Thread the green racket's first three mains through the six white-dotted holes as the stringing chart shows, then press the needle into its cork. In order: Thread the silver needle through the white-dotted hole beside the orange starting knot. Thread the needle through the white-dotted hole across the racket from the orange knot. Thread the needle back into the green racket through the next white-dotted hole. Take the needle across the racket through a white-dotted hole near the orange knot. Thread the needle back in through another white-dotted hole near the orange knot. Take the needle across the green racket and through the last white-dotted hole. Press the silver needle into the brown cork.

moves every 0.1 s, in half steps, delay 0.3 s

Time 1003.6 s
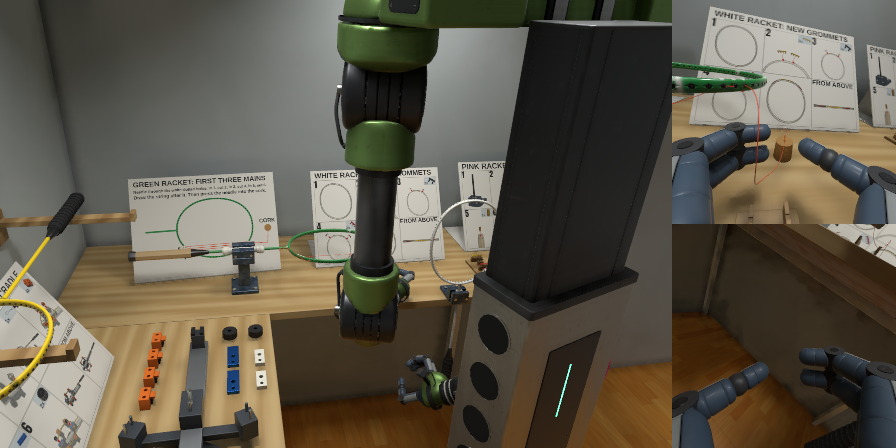C524 R552727518447522582560442555029t500477630i512522631m488522631e619624498 L540673565497503600600497504026t500522629i512479631m488479631e518624437

L502510522503514503500
L503512518
L502510514
L501508510
L500504506
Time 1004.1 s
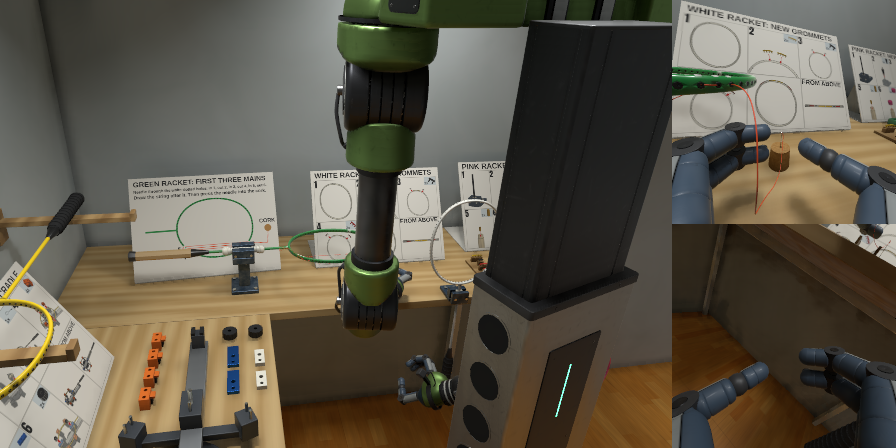C524 R552727518447522582560442555029t500477630i512522631m488522631e619624498 L540675570509500600600500491026t500522629i512479631m488479631e518624446

hold
L500502500
hold
hold
hold
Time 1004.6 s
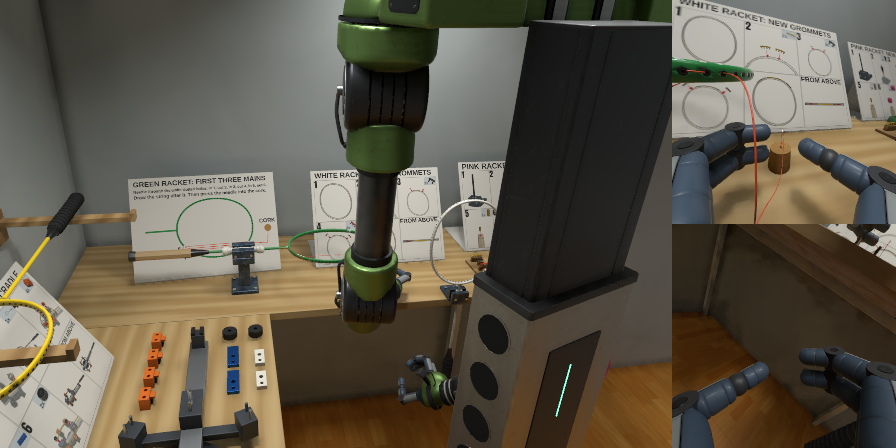C524 R552727518447522582560442555029t500477630i512522631m488522631e619624498 L541676572511500599599500489026t500522629i512479631m488479631e518624450

L501502504t500495500i500505500m500505500
L501504510
L501506518t500495500i500505500m500505500
L502508522t500496498i500503499m500503499
L502508522t500499500i500501500m500501500
L503508518
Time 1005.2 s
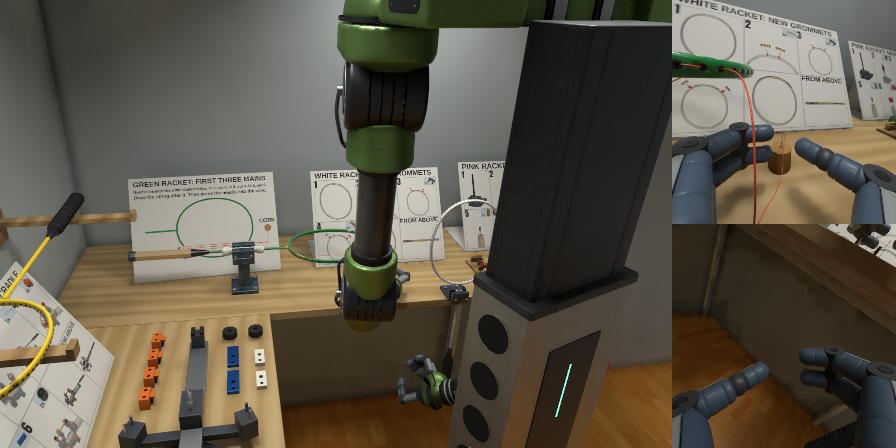C524 R552727518447522582560442555029t500477630i512522631m488522631e619624498 L541677573511500599599500489018t500518629i512483631m488483631e518624451

L502504514
hold
hold
hold
hold
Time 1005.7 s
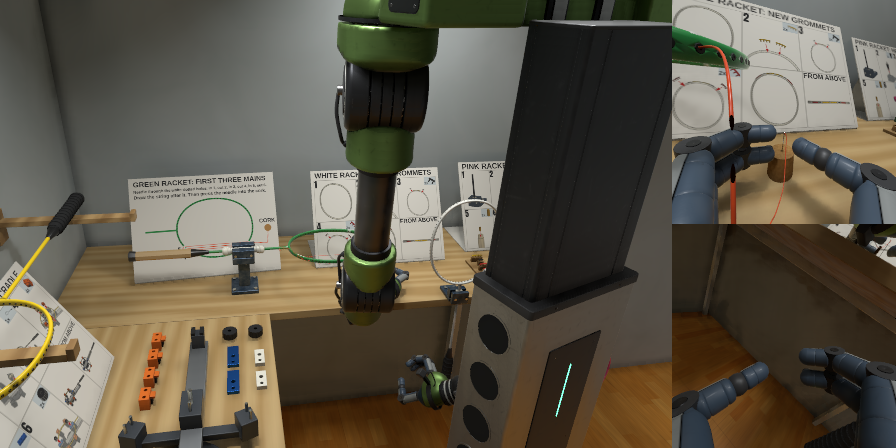C524 R552727518447522582560442555029t500477630i512522631m488522631e619624498 L541678577510500599599500490015t500517629i512484631m488484631e518623457

hold
Lt500496500i500504500m500504500
L500498500t500495500i500505500m500505500
Lt500495500i500505500m500505500
Lt500495500i500505500m500505500
Lt500495500i500505500m500505500
Lt500495500i500505500m500505500
Lt500498500i500502500m500502500
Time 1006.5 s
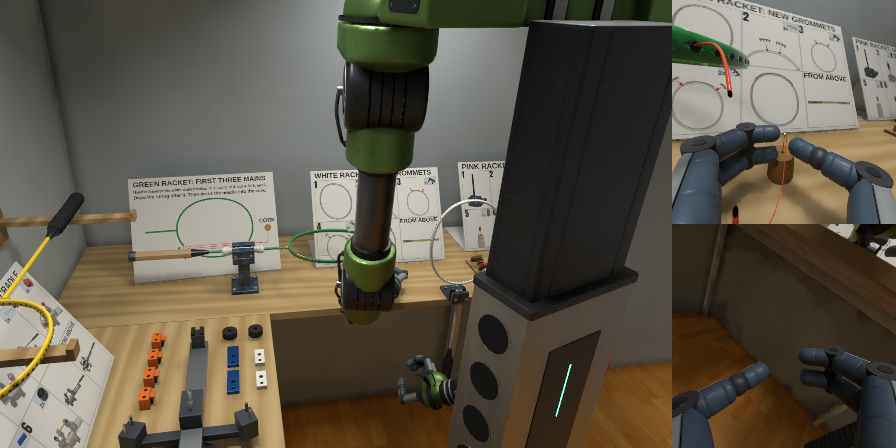C524 R552727518447522582560442555029t500477630i512522631m488522631e619624498 L541678578510500599599500490007t500512629i512488631m488488631e518623458

Lt500498499i500502499m500501499
Lt500497498i500502498m500501499
hold
Lt500497498i500503498m500502499
hold
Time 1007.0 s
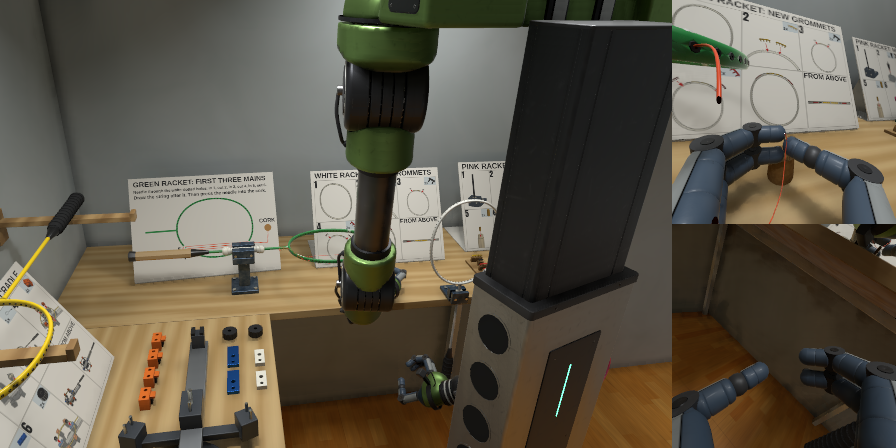C524 R552727518447522582560442555029t500477630i512522631m488522631e619624498 L541678578510500599599500490000t500507630i512493631m488493630e518623458

Lt500498499
hold
Li500503499
hold
hold
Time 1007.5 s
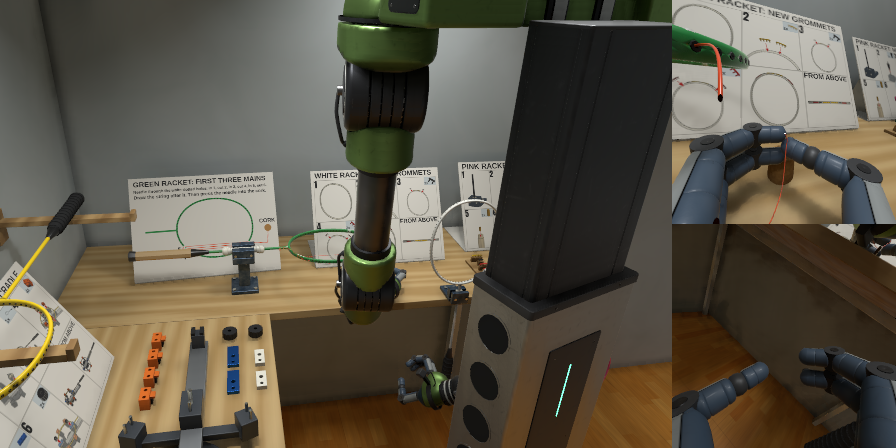C524 R552727518447522582560442555029t500477630i512522631m488522631e619624498 L541678578510500599599500490000t500506628i512493630m488495630e518623458

hold
hold
hold
hold
L500498500
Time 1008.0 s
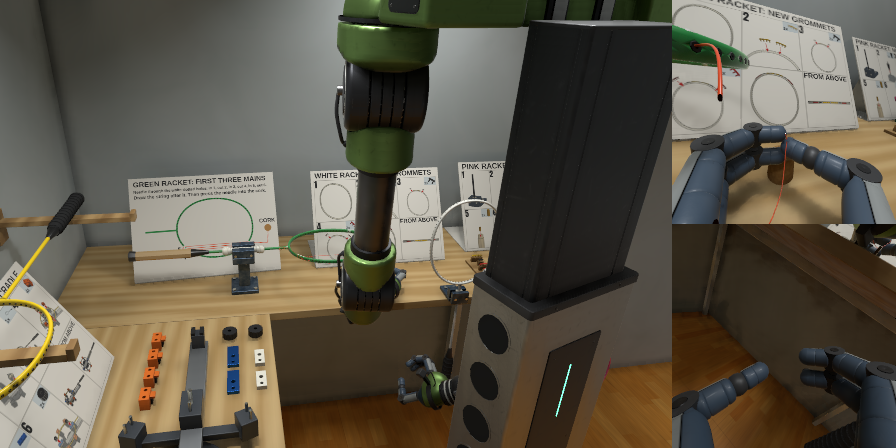C524 R552727518447522582560442555029t500477630i512522631m488522631e619624498 L541678578510500599599500490000t500506628i512493631m488495630e518623458

L499498502
L499498504
L500498506
L500496506
L499498498
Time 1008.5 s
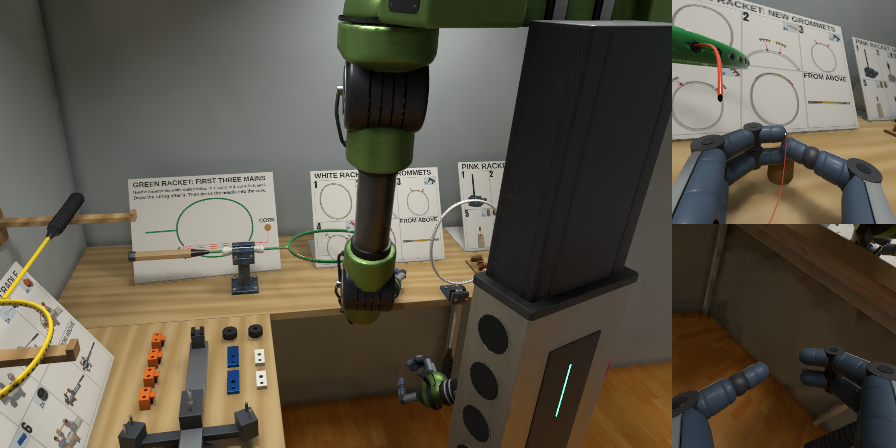C524 R552727518447522582560442555029t500477630i512522631m488522631e619624498 L541678578511500599599500489000t500506628i512494631m488495630e518623458

hold
hold
L499500498
hold
hold
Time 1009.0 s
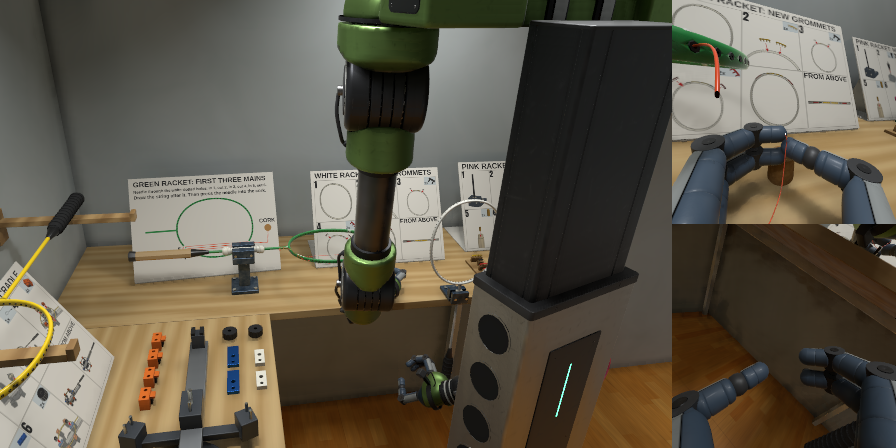C524 R552727518447522582560442555029t500477630i512522631m488522631e619624498 L541678578510500599599500490000t500506628i512494631m488495629e518623458

hold
hold
hold
hold
hold
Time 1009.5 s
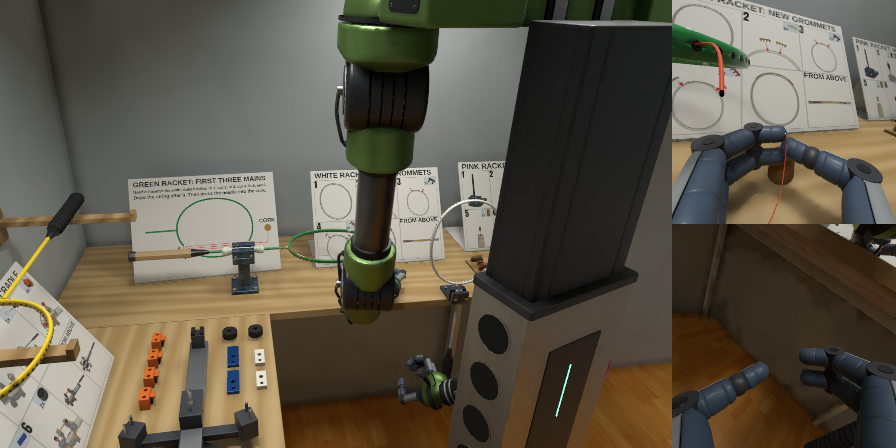C524 R552727518447522582560442555029t500477630i512522631m488522631e619624498 L541678578510500599599500490000t500506628i512494631m488495629e518623458

hold
hold
hold
hold
hold
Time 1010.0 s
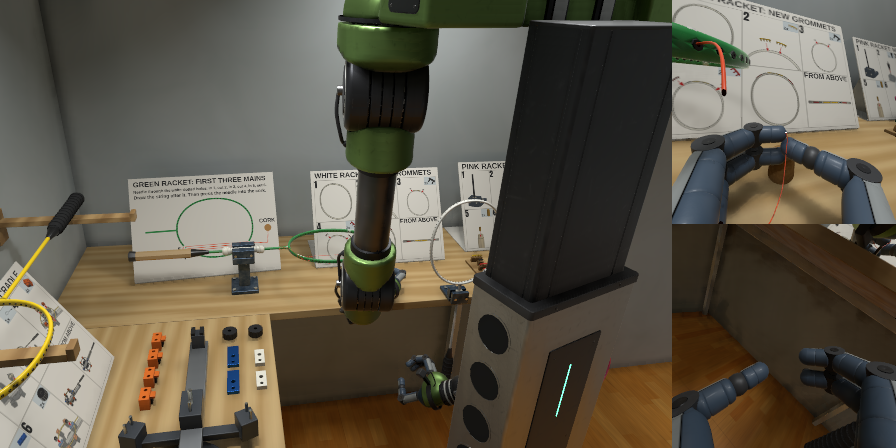C524 R552727518447522582560442555029t500477630i512522631m488522631e619624498 L540679578510500599599500490000t500505628i512494631m488495629e518623458

hold
hold
hold
L498498501
hold
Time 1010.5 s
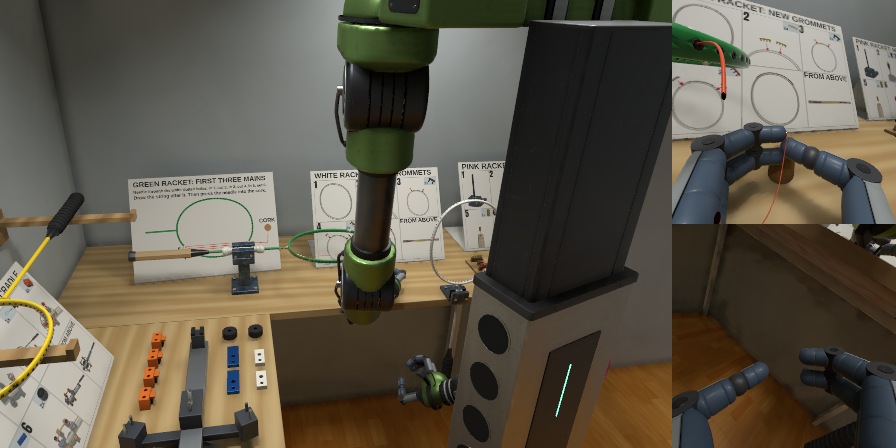C524 R552727518447522582560442555029t500477630i512522631m488522631e619624498 L540679577510500599599500490000t500505628i512494631m488495629e518623458

L497498503
L495498503
Li500502499
L493498506
Lt500499500i500501499
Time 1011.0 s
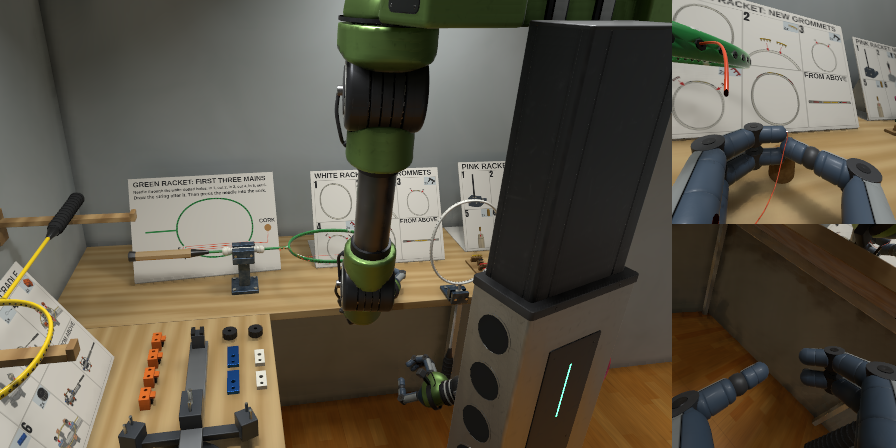C524 R552727518447522582560442555029t500477630i512522631m488522631e619624498 L540679577511500599599500489000t500505628i512494631m488495629e518623458

hold
hold
hold
L499496504
L501496504t500497499i500502499m500501500
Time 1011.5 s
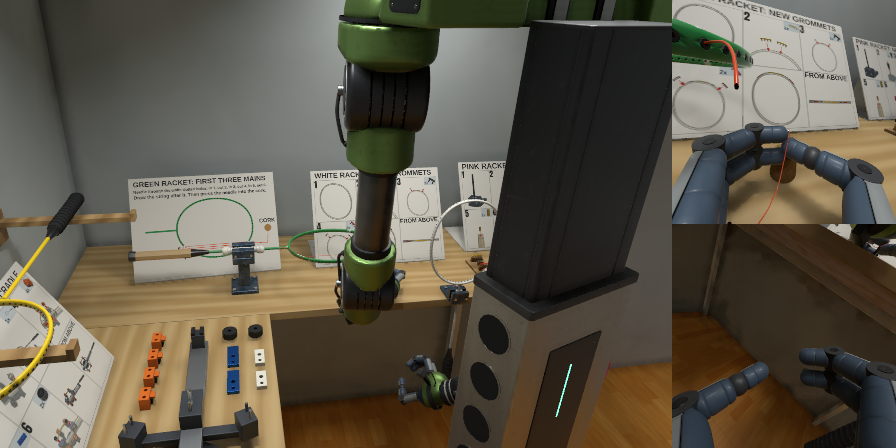C524 R552727518447522582560442555029t500477630i512522631m488522631e619624498 L540679577511500599599500489000t500506628i512495630m488495629e518623459

L503496503
Lt500497499
hold
hold
hold
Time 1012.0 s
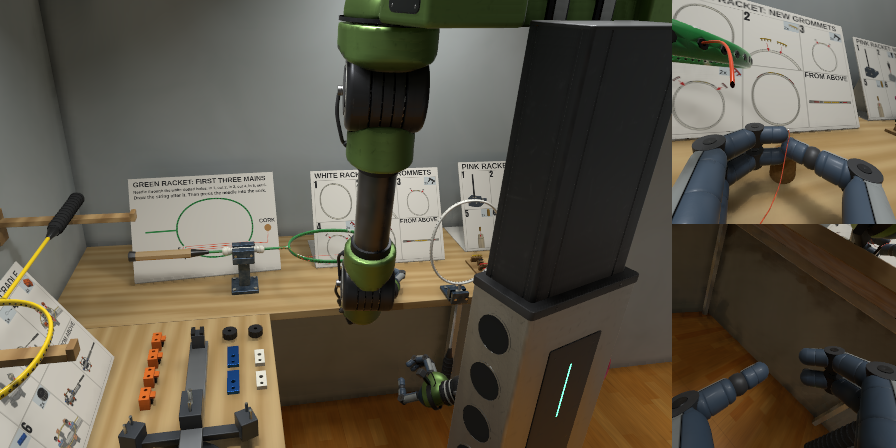C524 R552727518447522582560442555029t500477630i512522631m488522631e619624498 L540679578511500599599500489000t500506628i512495630m488495629e518623459

hold
L501498502
hold
hold
L499498498
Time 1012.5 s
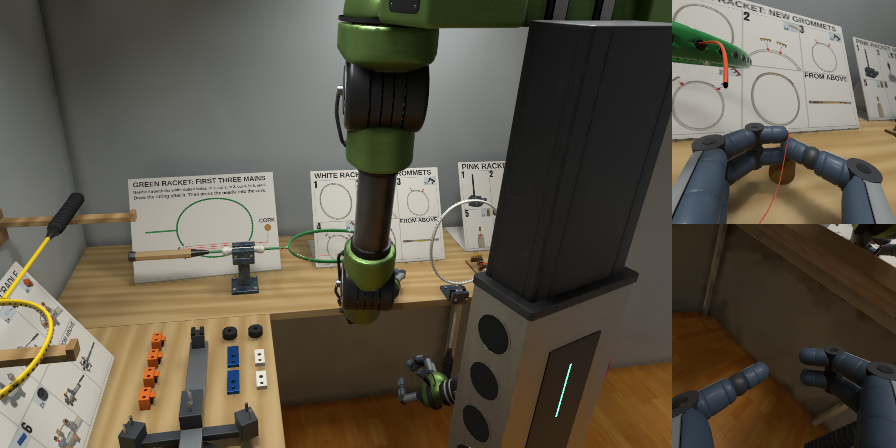C524 R552727518447522582560442555029t500477630i512522631m488522631e619624498 L540679578511500599599500489000t500505628i512495630m488495629e518623459

hold
hold
hold
hold
hold
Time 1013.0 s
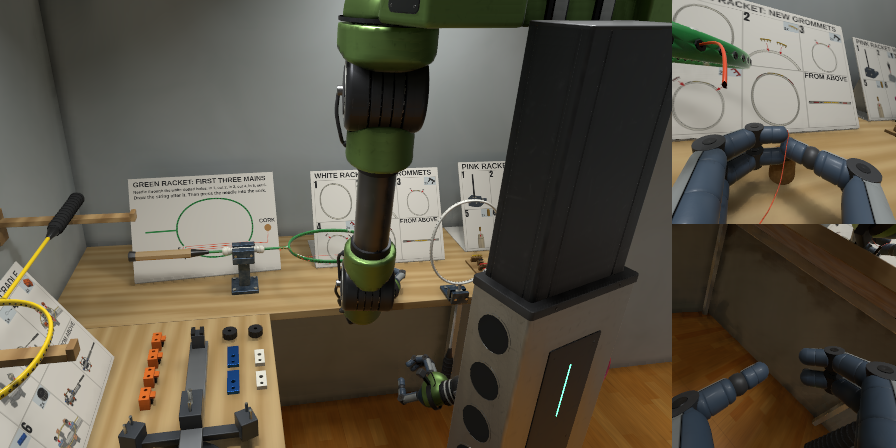C524 R552727518447522582560442555029t500477630i512522631m488522631e618624498 L540679578511500599599500489000t500505628i512495630m488495630e518623458

hold
hold
hold
Lt500500499i500500499m500499500
Lt500505501i500496501m500495501
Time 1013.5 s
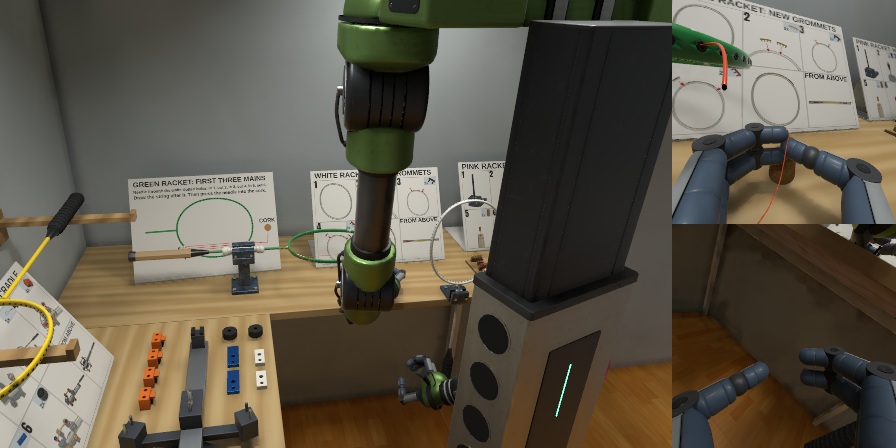C524 R552727518447522582560442555029t500477630i512522631m488522631e619624498 L540678577511500599599500489000t500505628i512495630m488495630e518623458

Lt500508502i500492501m500492501
Lt500508502m500493501
hold
hold
Lm500499500
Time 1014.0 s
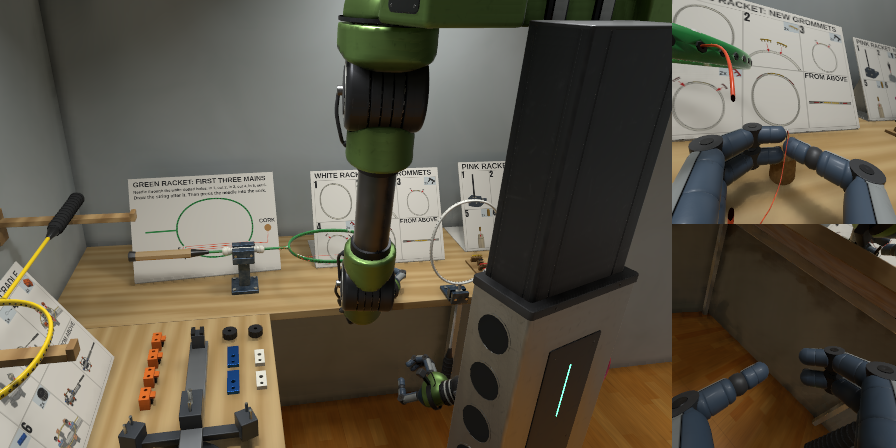C524 R552727518447522582560442555029t500477630i512522631m488522631e619624498 L540678578510500599599500490001t500509629i512492630m488491630e518623458

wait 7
L502496493
L505494486
L505492480
L505492478
L507494480
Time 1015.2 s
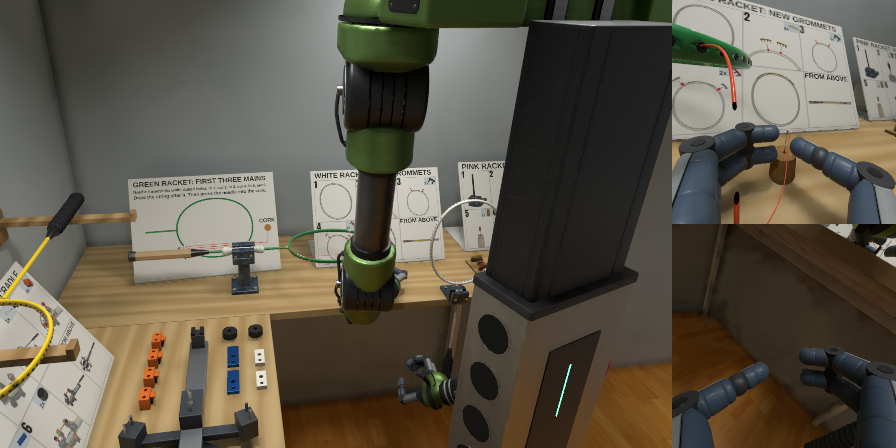C524 R552727518447522582560442555029t500477630i512522631m488522631e619624498 L540678577510500599599500490010t500514630i512487631m488487631e518623458

L512498484
L518498489
L519498493
hold
hold
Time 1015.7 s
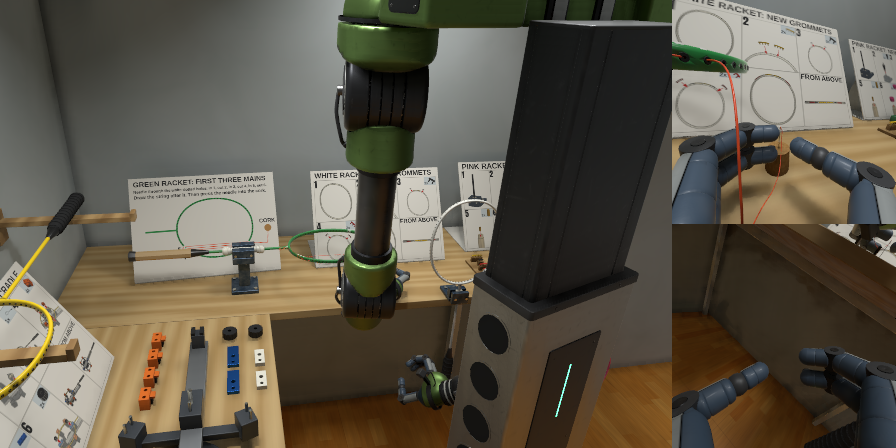C524 R552727518447522582560442555029t500477630i512522631m488522631e619624498 L542677574510500599599500490010t500514630i512487631m488487631e518624453

L503500497
hold
hold
hold
hold
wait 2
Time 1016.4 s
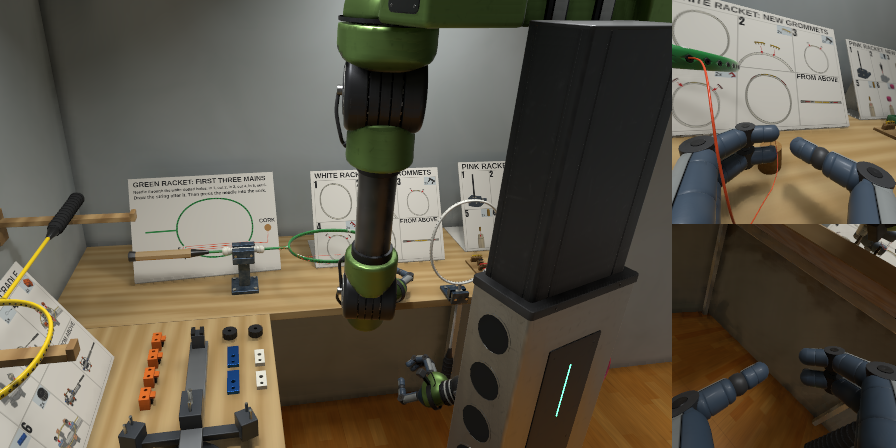C524 R552727518447522582560442555029t500477630i512522631m488522631e619624498 L544678573510500599599500490010t500514630i512487631m488487631e518624453

hold
L498498501
L497496503
L498496507
L500496508
hold
L501498504
L499498504
L500498506
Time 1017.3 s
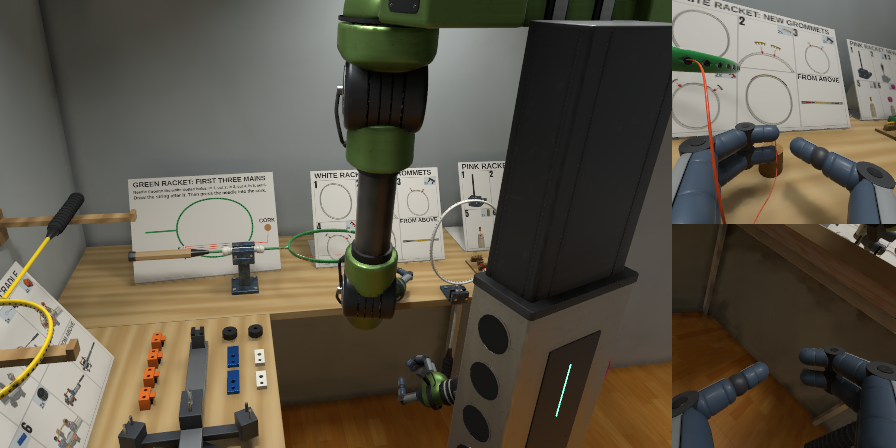C524 R552727518447522582560442555029t500477630i512522631m488522631e619624498 L544677574510500599599500490010t500514630i512487631m488487631e518624453

L500498506
L500498506
L502500506
L502500506
L502500506
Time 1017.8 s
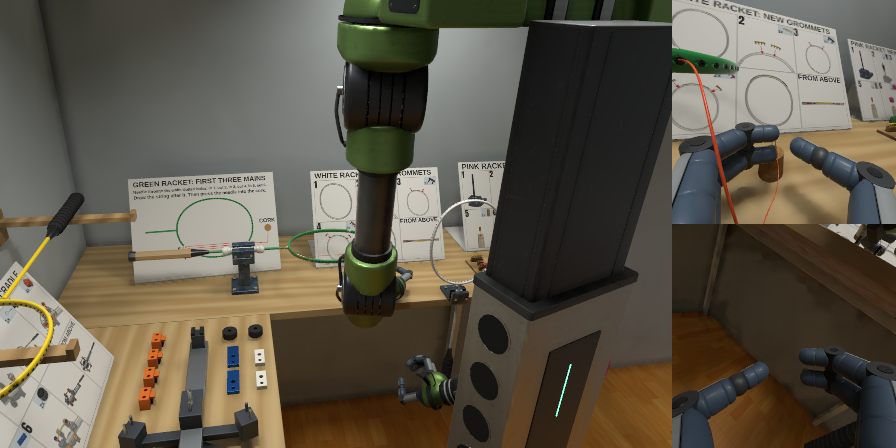C524 R552727518447522582560442555029t500477630i512522631m488522631e619624498 L543677576510500599599500490010t500514630i512487631m488487631e518624455

L502500506
L502498506
L502498506
L502498506
L500498506
